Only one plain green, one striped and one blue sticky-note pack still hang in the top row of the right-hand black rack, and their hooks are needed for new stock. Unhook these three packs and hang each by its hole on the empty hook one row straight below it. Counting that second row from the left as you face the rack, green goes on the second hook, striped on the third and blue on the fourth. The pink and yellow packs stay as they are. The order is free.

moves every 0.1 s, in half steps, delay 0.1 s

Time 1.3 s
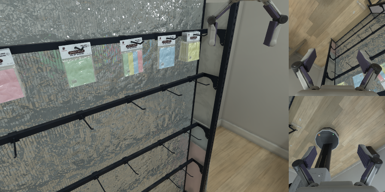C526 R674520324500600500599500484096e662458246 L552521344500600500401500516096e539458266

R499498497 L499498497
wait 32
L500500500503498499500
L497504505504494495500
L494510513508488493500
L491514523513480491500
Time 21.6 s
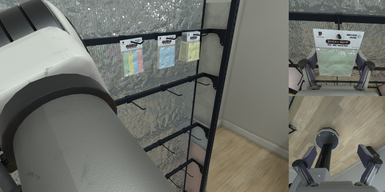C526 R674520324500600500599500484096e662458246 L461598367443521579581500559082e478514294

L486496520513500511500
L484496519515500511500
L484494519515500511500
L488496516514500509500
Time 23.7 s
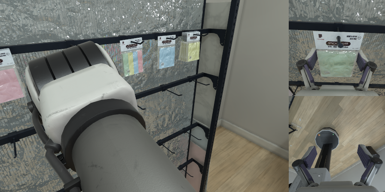C526 R674520324500600500599500484096e662458246 L455598375441500581581500559086e484524302

hold
L504496495
L509496491
L517496479
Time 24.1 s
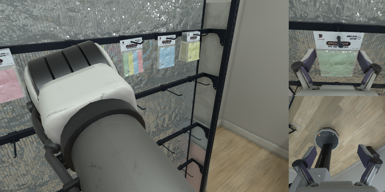C526 R674520324500600500599500484096e662458246 L455598375441500581581500559096e484524302

L523494466
L527492457
L531492455
L532492456
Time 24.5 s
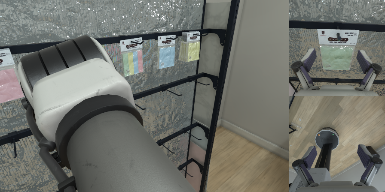C526 R674520324500600500599500484096e662458246 L459597369441501581581500559096e483522301

L532492456
L527490462
L520492472
L511494481
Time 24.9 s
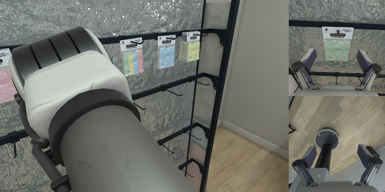C526 R674520324500600500599500484096e662458246 L465596361442501581581500558096e483520300

L504498491
L502498496
hold
hold
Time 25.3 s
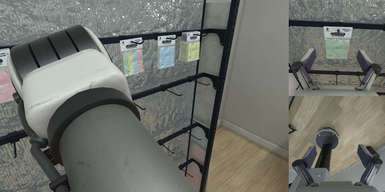C526 R674520324500600500599500484096e662458246 L466596359441500581581500559096e483520300

L507486495
L512474493
L518464495
L522456500
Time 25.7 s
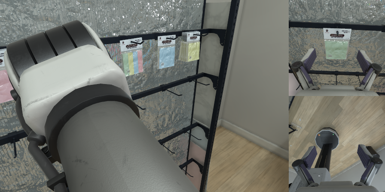C526 R674520324500600500599500484096e662458246 L467594359441500581581500559096e483518299

L530450503
L537444507
L541436511
L543428512
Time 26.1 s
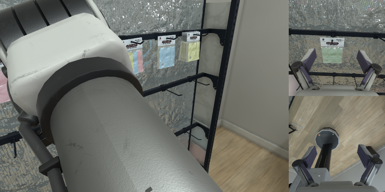C526 R674520324500600500599500484096e662458246 L473585359441500581581500559096e485510298

L546426515
L546428520
L548428525
L550426530
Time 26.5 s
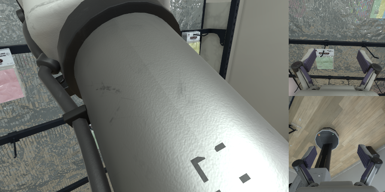C526 R674520324500600500599500484096e662458246 L482571363441500581581500559096e493497296

L551426533
L551428533
L551430533
L549434537
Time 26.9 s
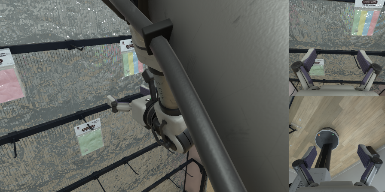C526 R674520324500600500599500484096e662458246 L492556370441500581581500559096e507485294

L544442539
L539450539
L530456534
L522462533
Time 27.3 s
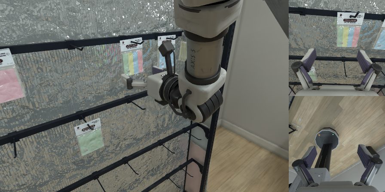C526 R674520324500600500599500484096e662458246 L501545378441500581581500559096e521478292

L514470527
L509476522
L507482517
L506488512
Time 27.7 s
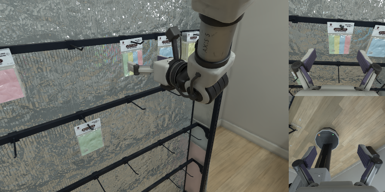C526 R674520324500600500599500484096e662458246 L504539384441500581581500559096e526477291

L503494504
hold
hold
hold
hold
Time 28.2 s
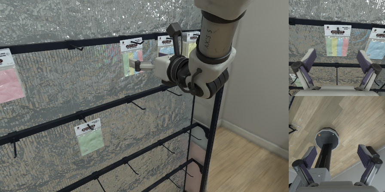C526 R674520324500600500599500484096e662458246 L505537386441500581581500559096e526477291

hold
L499498497
hold
hold
L501498498
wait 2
L496498503
L492498512
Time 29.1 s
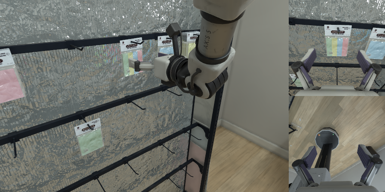C526 R674520324500600500599500484096e662458246 L505537386441500581581500559096e526477291

L483500521
L480502528
L473504534
L471502537
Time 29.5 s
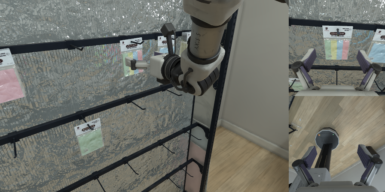C526 R674520324500600500599500484096e662458246 L501538391441500581581500559096e524479293

L468500538
L472500535
L476502533
L479502530
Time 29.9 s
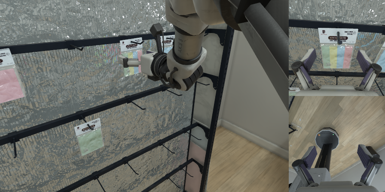C526 R674520324500600500599500484096e662458246 L495539400441500581581500559096e520484297

L485500522
L491500514
hold
hold
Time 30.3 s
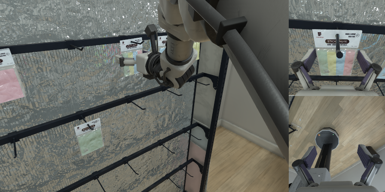C526 R674520324500600500599500484096e662458246 L492539405441500581581500559096e518488299

hold
L500496496500500500496
hold
L501498498500500500490
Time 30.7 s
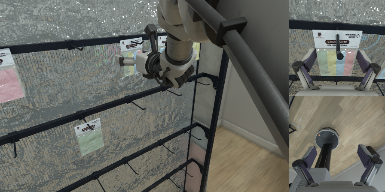C526 R674520324500600500599500484096e662458246 L492539404441500581581500559092e518488299

hold
hold
hold
L502498496500500500494
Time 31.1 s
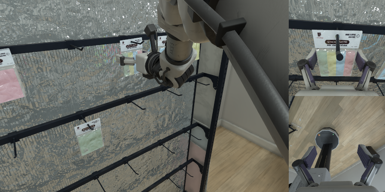C526 R674520324500600500599500484096e662458246 L492539405441500581581500559084e518488299

hold
hold
hold
L502496496500500500490
L502496496500500500490
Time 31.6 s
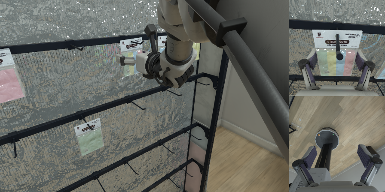C526 R674520324500600500599500484096e662458246 L492539405441500581581500559082e518488299

L500496496502500501490
hold
hold
L501498498
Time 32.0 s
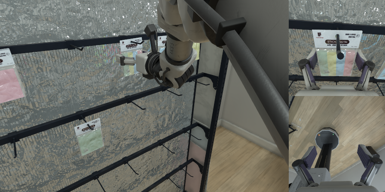C526 R674520324500600500599500484096e662458246 L492539405441500581581500559082e518488299

hold
hold
L502498496
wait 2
L503496495
L505494489
L511494481
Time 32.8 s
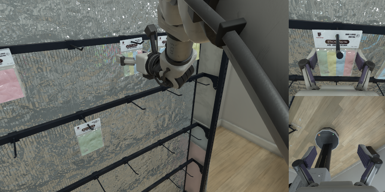C526 R674520324500600500599500484096e662458246 L492539404441500581581500559082e518488299

L518494476
L523498471
L523498471
L521498470
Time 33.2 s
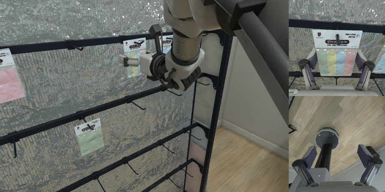C526 R674520324500600500599500484096e662458246 L496539400442500581581500558082e520485297

L520496472
L517496475
L514494480
L510492485
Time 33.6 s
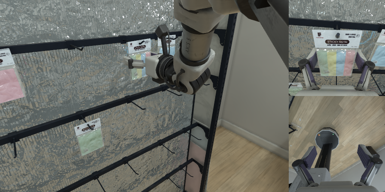C526 R674520324500600500599500484096e662458246 L499539395441500581581500559082e522482295

L510492485
L510490485
L510490485
L508488484
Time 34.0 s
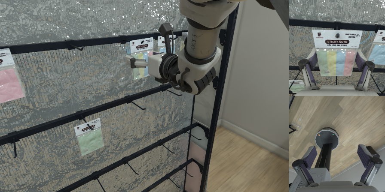C526 R674520324500600500599500484096e662458246 L501537392441500581581500559082e523480294

L509488482
L509488480
L511488481
L514490480496500498500
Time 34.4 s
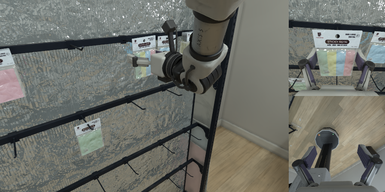C526 R674520324500600500599500484096e662458246 L503536389441500581581500559082e524478292

L517494477495500497500
L519506474494500495500
L520520476492500494500
L517536484490498493500
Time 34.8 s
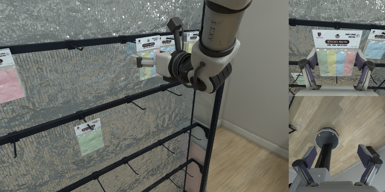C526 R674520324500600500599500484096e662458246 L506536385442504581581500558082e527474289

L512546493490498493500
L504550500490500493500
L499548506488500492500
L496548509489500490500
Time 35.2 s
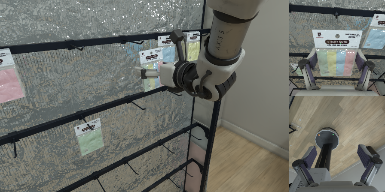C526 R674520324500600500599500484096e662458246 L508546384442513580581500559082e530476291

L496546509491500491500
L495540506492502494500
L496530505492502494500
L496522503494500495500
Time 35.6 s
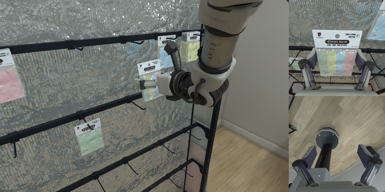C526 R674520324500600500599500484096e662458246 L507555386443521579581500559082e529480294

L499516502
L503506499498500499500
hold
L502498496
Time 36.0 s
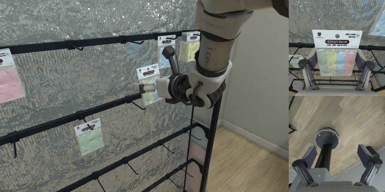C526 R674520324500600500599500484096e662458246 L507558387443524578581500559082e529482296

L499498497
hold
hold
hold
R502506496e501512507 L502504496e503512504
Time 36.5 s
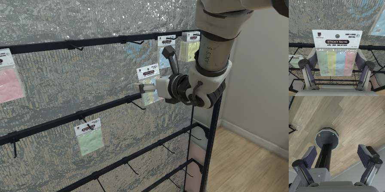C526 R674520324500600500599500484096e662458246 L507558387443524578581500559082e529482296

R502518496e501524507 L502516496e503524504
R502532496e501540507 L501532498e503540504
R501544498e500548509 L501544498e502550505
R499556497e500552509 L501556498e502558510
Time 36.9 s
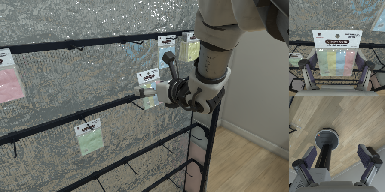C526 R674525324500600500599500484096e662461246 L507563387443524578581500559082e529486296

R499554497e500550509 L501552498e503556508
R500548496e501550507 L499546497e502552505
R502542496e501548507 L500540496e501548503
R502542496e501548507 L500540496e501548503
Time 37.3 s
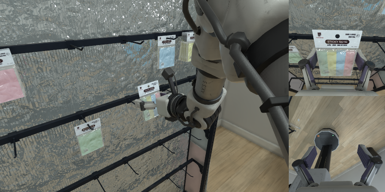C526 R674536324500600500599500484096e662471246 L507573387443524578581500559082e529496297

R501540498e500548509 L502540496e503548504
R501542498e500548509 L501542498e503548504
R499542497e501548507 L501542498e503548504
R500544496e501548507 L499542497e501548503
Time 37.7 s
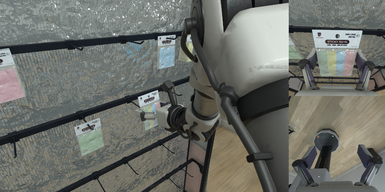C526 R674545324500600500599500484096e662480246 L507582387443524578581500559082e529505297

R500542496e501548507 L500542496e501548503
R502540496e501548507 L502538496e501546503
R501532498e501548507 L501530498e501542498
R501520498e501538507 L501518498e501530498
